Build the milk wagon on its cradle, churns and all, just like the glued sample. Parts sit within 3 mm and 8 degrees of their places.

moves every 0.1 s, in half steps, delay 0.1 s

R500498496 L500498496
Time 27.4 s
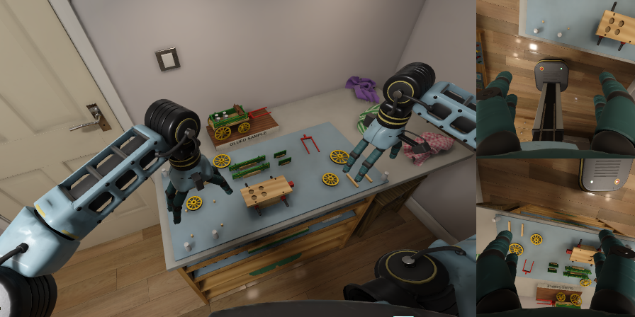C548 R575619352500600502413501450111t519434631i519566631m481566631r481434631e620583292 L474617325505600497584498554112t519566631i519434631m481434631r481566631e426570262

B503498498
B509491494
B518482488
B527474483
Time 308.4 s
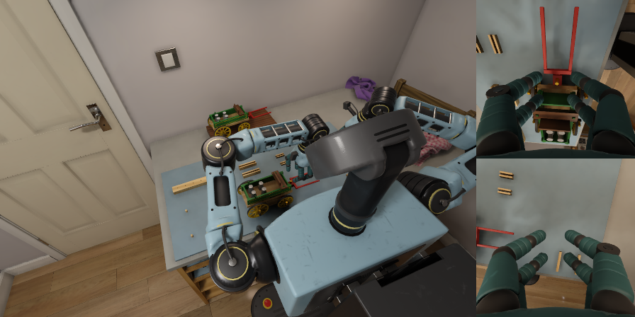C548 R590658413483595527588502547024t519480631i519520631m481520631r481480631e661626359 L538675384482598498534505406051t519534631i519467631m481467631r481533631e477615357

L440408479
L417406471
L402414466e418448456
L399424461e417444448
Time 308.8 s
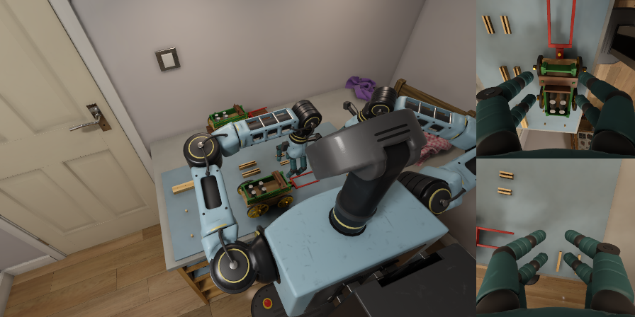C548 R589658413483595527588502547024t519480631i519520631m481520631r481480631e661626359 L525659380483598499534505406059t519538631i519463631m481462631r481537631e465607352

L415440464e432456451
L436456471
L464476483
L482490492
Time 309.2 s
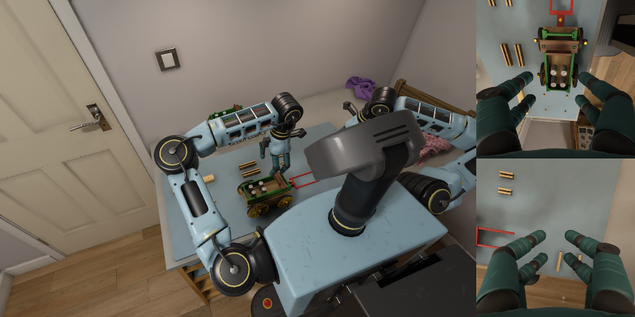C548 R589658413483595527588502547024t519480631i519520631m481520631r481480631e661626358 L513651375483598499534505406059t519538631i519462631m481462631r481538631e454601345

hold
hold
hold
hold
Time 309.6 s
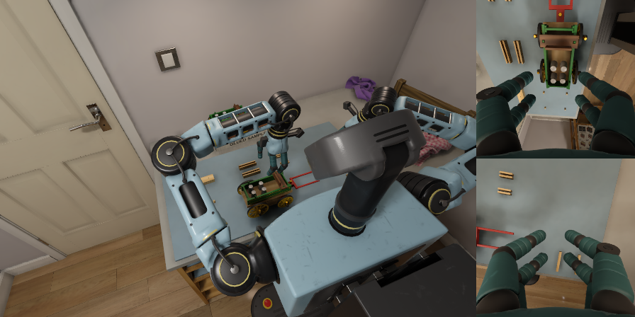C548 R590658413483595527588502547024t519480631i519520631m481520631r481480631e661626359 L513651375482598498534505406059t519538631i519462631m481462631r481538631e454601344

hold
hold
hold
hold
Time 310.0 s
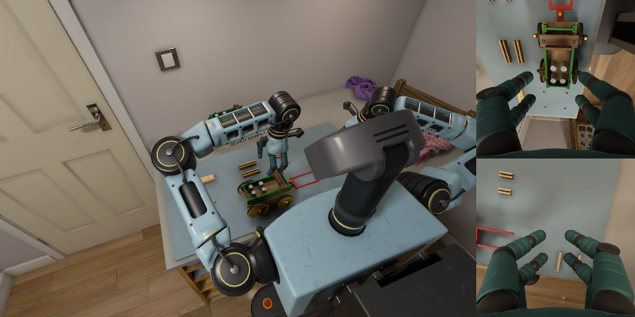C548 R589658413483595527588502547024t519480631i519520631m481520631r481480631e661626359 L513651375482598498534505406059t519538631i519462631m481462631r481538631e454601344

hold
hold
hold
hold
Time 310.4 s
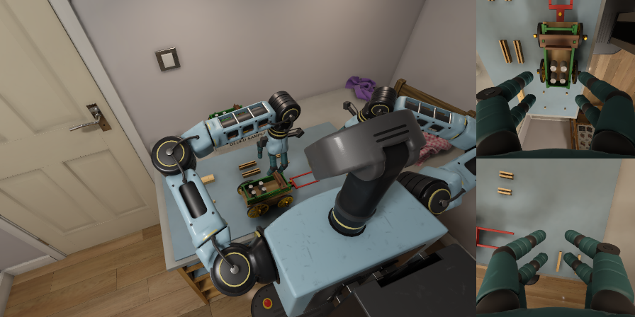C548 R589658413483595527588502547024t519480631i519520631m481520631r481480631e661626359 L513651375482598498534505406059t519538631i519462631m481462631r481538631e454601344

done
